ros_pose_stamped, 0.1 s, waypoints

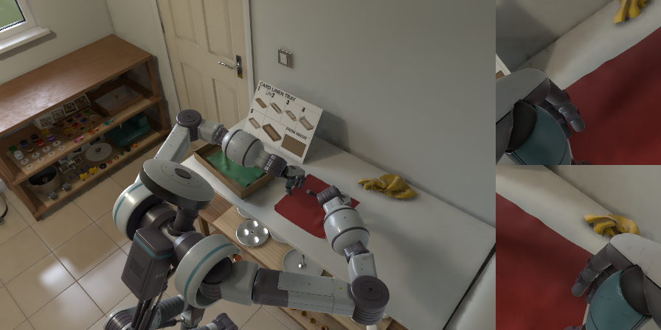R 749 -238 843, -3 1 -100, 100 3 -3, 43, tips 21 26 153, 30 90 154, 6 90 154. L 740 -1 842, -2 -1 -100, -100 -4 2, 43, tips 21 -26 153, 30 -89 154, 6 -90 154. Base. Camera -259 -816 2293, 47 53 -71, 71 -70 -6
right_pose: {position: {x: 0.7486, y: -0.2378, z: 0.8427}, orientation: {x: -0.696, y: -0.718, z: 0.007, w: 0.012}}
right_gripper: {position: 0.0433}
right_thumb: {thumb_x: 0.0209, thumb_y: 0.0261, thumb_z: 0.1531}
right_index: {index_x: 0.0299, index_y: 0.0896, index_z: 0.1544}
right_middle: {middle_x: 0.0056, middle_y: 0.0899, middle_z: 0.1545}
left_pose: {position: {x: 0.7402, y: -0.0008, z: 0.8417}, orientation: {x: 0.719, y: -0.694, z: -0.005, w: 0.011}}
left_gripper: {position: 0.0427}
left_thumb: {thumb_x: 0.0211, thumb_y: -0.0265, thumb_z: 0.1532}
left_index: {index_x: 0.0299, index_y: -0.0892, index_z: 0.1544}
left_middle: {middle_x: 0.0057, middle_y: -0.0899, middle_z: 0.1545}
base: {forward: 0.0000, left: 0.0000, turn_left: 0.000}

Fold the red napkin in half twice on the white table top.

right_pose: {position: {x: 0.7565, y: -0.2383, z: 0.8397}, orientation: {x: -0.695, y: -0.719, z: 0.005, w: 0.007}}
right_gripper: {position: 0.0435}
right_thumb: {thumb_x: 0.0210, thumb_y: 0.0258, thumb_z: 0.1531}
right_index: {index_x: 0.0299, index_y: 0.0900, index_z: 0.1544}
right_middle: {middle_x: 0.0057, middle_y: 0.0893, middle_z: 0.1544}
left_pose: {position: {x: 0.7476, y: -0.0002, z: 0.8395}, orientation: {x: 0.719, y: -0.695, z: -0.003, w: 0.008}}
left_gripper: {position: 0.0429}
left_thumb: {thumb_x: 0.0213, thumb_y: -0.0259, thumb_z: 0.1532}
left_index: {index_x: 0.0299, index_y: -0.0893, index_z: 0.1543}
left_middle: {middle_x: 0.0058, middle_y: -0.0900, middle_z: 0.1544}
base: {forward: 0.0003, left: 0.0002, turn_left: 0.000}
